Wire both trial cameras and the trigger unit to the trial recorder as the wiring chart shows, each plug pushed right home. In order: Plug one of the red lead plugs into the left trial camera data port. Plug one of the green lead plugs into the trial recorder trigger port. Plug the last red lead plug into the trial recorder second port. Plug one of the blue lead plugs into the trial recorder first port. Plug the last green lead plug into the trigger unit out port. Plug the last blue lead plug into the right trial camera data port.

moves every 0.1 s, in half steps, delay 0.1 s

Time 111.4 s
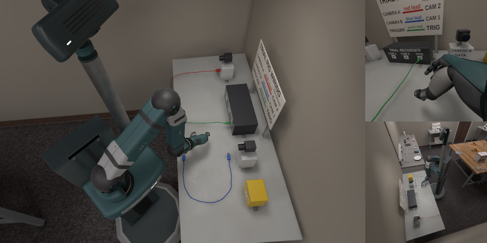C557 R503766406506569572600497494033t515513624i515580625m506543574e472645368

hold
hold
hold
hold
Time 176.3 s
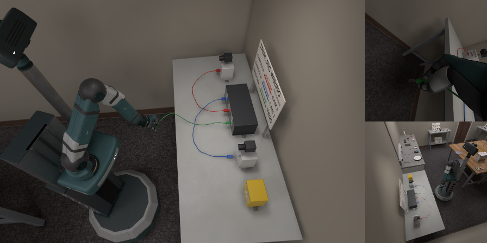C557 R434792435520596483536509593002t516535624i516558625m506545563e398658396

R520382460508538514500
R521392462508536514500
R519406466507532512500
R517430472504524509500
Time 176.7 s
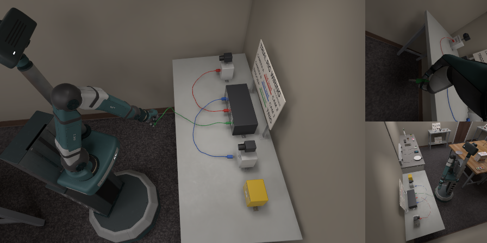C557 R436770428507599485557509582002t516535624i516558625m506545563e384643377

R513454480504516505500
R509478488
R504492495
hold
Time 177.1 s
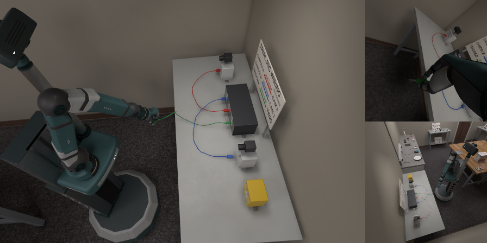C557 R438761425502599487564509576002t516535624i516558625m506545563e378640369

hold
hold
hold
hold
R509496486505514504500
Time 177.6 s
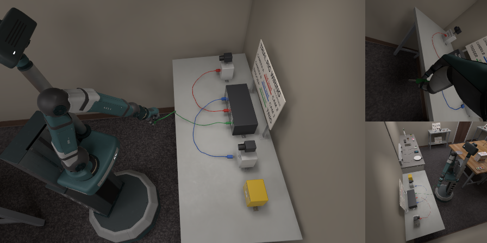C557 R438761424502599487564509576002t516535624i516558625m506545563e378640369

R519492468510530507500
R531486447517550510500
R539480431522566513500
R544478422526574515500
